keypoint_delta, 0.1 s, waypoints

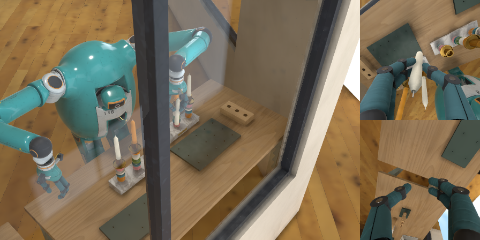R -452 1170 908, 0 100 0, 95 0 -31, 35, tips 0 -27 146, 12 25 146, -12 25 147. L -7 1114 1325, 0 100 0, -95 0 -30, 10, tips 0 12 146, 12 -16 147, -12 -14 146. Base. Camera 1432, 1 67 75, 100 -1 0

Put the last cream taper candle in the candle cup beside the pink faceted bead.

R500500500495500502503500499t500500500i500500500m500501500 L463500471509501503491501497t500492496i500506498m500505498 B500500500
